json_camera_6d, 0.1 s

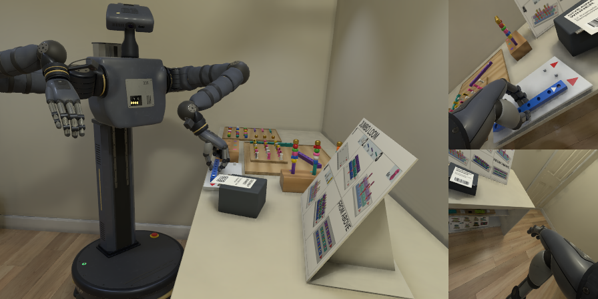R -405 -50 900, -4 97 26, 59 23 -78, 96, tips 15 -30 113, 21 123 113, 4 124 114, -13 124 110, -29 118 91. L -31 64 1202, -4 97 25, -100 -5 3, 12, tips 15 -33 123, 23 -60 124, 6 -60 124, -10 -40 58, -21 -41 53. Base. Camera 410, 4 -96 -26
{"right": {"position": [-0.405, -0.050, 0.900], "rotation": [0.809, -0.118, 0.575, 0.586, 0.233, -0.776], "gripper": 0.096, "thumb": [0.015, -0.030, 0.113], "index": [0.021, 0.123, 0.113], "middle": [0.004, 0.124, 0.114], "ring": [-0.013, 0.124, 0.110], "little": [-0.029, 0.118, 0.091]}, "left": {"position": [-0.031, 0.064, 1.202], "rotation": [-0.047, 0.250, -0.967, -0.998, -0.053, 0.035], "gripper": 0.012, "thumb": [0.015, -0.033, 0.123], "index": [0.023, -0.060, 0.124], "middle": [0.006, -0.060, 0.124], "ring": [-0.010, -0.040, 0.058], "little": [-0.021, -0.041, 0.053]}, "base": [0.000, 0.000, 0.000]}

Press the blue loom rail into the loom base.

{"right": {"position": [-0.404, -0.050, 0.899], "rotation": [0.809, -0.118, 0.576, 0.586, 0.235, -0.776], "gripper": 0.096, "thumb": [0.015, -0.030, 0.112], "index": [0.021, 0.123, 0.113], "middle": [0.004, 0.123, 0.114], "ring": [-0.013, 0.124, 0.111], "little": [-0.029, 0.120, 0.090]}, "left": {"position": [-0.030, 0.070, 1.205], "rotation": [-0.047, 0.256, -0.966, -0.998, -0.057, 0.034], "gripper": 0.000, "thumb": [0.018, -0.058, 0.113], "index": [0.022, -0.050, 0.121], "middle": [0.005, -0.050, 0.120], "ring": [-0.010, -0.041, 0.057], "little": [-0.021, -0.041, 0.051]}, "base": [0.000, 0.000, 0.000]}
